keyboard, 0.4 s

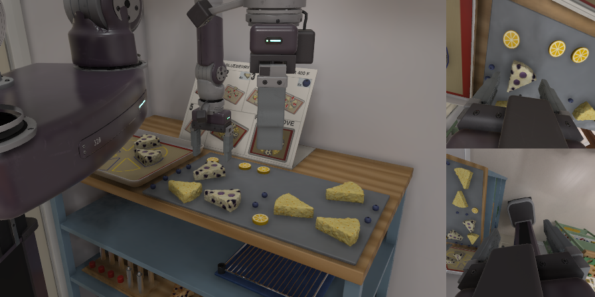R 57 156 467, 0 100 0, -11 0 -99, 94. L -34 412 989, -1 100 0, 91 1 -42, 84. Base. Camera 480, 0 37 93, 100 1 0

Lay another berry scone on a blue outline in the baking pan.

L> d5 f1 s6 e2
